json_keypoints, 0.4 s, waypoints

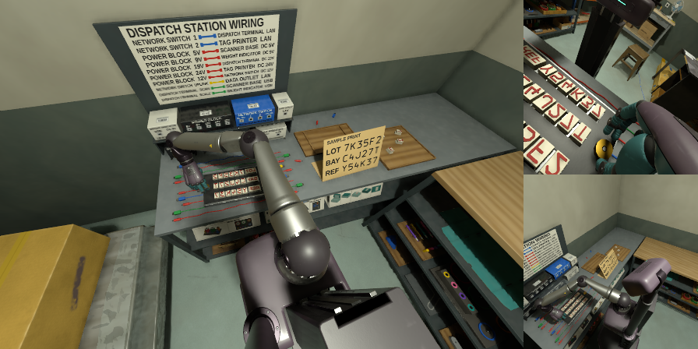R 503 249 57, 2 -13 -99, -100 -5 -1, 34, tips 15 22 124, 24 71 125, 6 71 125, -10 40 66, -22 39 60. Base. Camera 12 132 772, 53 -18 -83, -32 -95 0
{"arm": {"points": [500.5, 264.9, 176.4, 529.8, 250.5, 57.8, 476.2, 247.8, 57.1], "thumb": [15.0, 22.3, 124.0], "index": [23.9, 71.1, 125.2], "middle": [6.4, 71.0, 125.1], "ring": [-9.8, 40.1, 65.6], "little": [-21.6, 38.8, 59.5]}, "base": [0.0, 0.0, 0.000]}

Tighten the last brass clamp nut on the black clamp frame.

{"arm": {"points": [482.1, 257.2, 177.9, 512.2, 274.0, 59.9, 492.2, 224.1, 59.9], "thumb": [15.0, 21.9, 124.0], "index": [24.0, 70.8, 125.2], "middle": [5.9, 71.4, 125.1], "ring": [-9.8, 39.8, 65.5], "little": [-21.1, 39.1, 59.6]}, "base": [-0.1, -0.4, 0.000]}
